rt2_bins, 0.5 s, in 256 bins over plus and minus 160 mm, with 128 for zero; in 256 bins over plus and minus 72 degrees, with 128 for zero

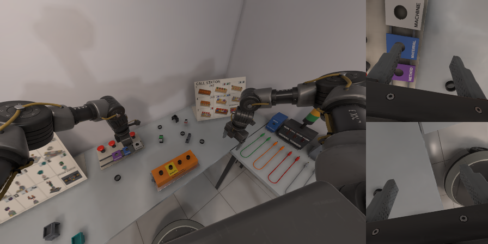R 451 -409 872, 0 0 -100, -97 -25 0, 89. L 609 148 851, 0 0 -100, -97 -24 0, 70. Base. Camera 128 -24 1459, 67 -20 -71, -29 -96 0

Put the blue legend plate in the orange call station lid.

0 128 128 128 128 128 128 48 155 156 113 128 128 128 93 128 128 128
